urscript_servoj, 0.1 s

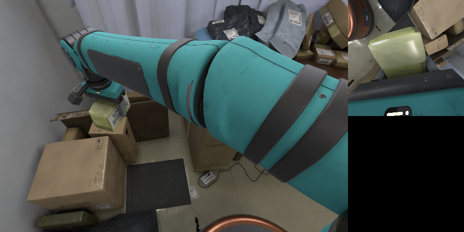R joints -43 11 95 0 74 65, 569 482 882, 0 0 -100, 36 93 0, 70. Camera 181 295 1335, 61 -3 -79, -6 -100 -1
servoj([-0.7580, 0.1894, 1.6589, 0.0015, 1.2879, 1.1296])
rq_move(93)

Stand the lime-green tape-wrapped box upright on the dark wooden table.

servoj([-0.6867, 0.1450, 1.7033, 0.0018, 1.2895, 1.0321])
rq_move(116)
